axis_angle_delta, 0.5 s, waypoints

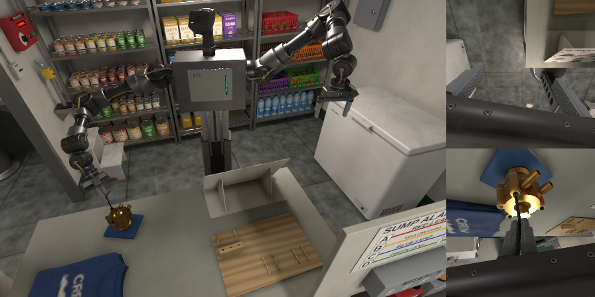R 531 -495 176, 43 43 -79, -71 70 -1, 5. L 371 517 482, 0 0 -100, 0 -100 0, 110. Base. Camera 1240 52 1023, -78 0 -63, 2 100 -4

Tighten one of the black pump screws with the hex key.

right position: -0.2 0.0 -0.4; rotation: 0.00 0.02 -1.00 19.0; gripper: 0.0
left position: 0.0 -0.1 0.0
base: 0.0 0.0 0.0
